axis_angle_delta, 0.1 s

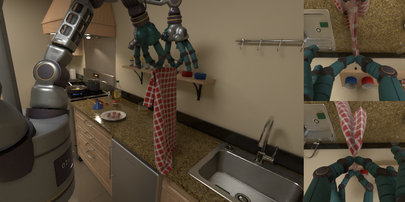R 573 300 593, 39 40 -83, -70 71 1, 0, tips 0 -16 232, 37 125 232, 0 12 235, -37 124 232. L 693 416 594, 15 15 -98, -71 71 0, 0, tips 0 18 231, 37 -125 232, 0 -8 234, -37 -124 232. Camera 541 -620 669, 2 95 -31, 100 0 7

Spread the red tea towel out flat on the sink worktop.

right position: -2.5 2.7 -3.4; rotation: 0.13 0.97 0.19 2.6; gripper: 0.0; thumb: 0.0 1.2 -0.4; index: 0.0 0.0 0.0; middle: 0.0 -1.8 -0.8; ring: 0.0 0.0 0.0
left position: -2.4 2.7 -3.3; rotation: -0.59 0.81 0.00 1.9; thumb: 0.0 -0.9 -0.4; index: 0.0 -0.1 -0.1; middle: 0.0 1.5 -0.7; ring: 0.0 -0.1 -0.1
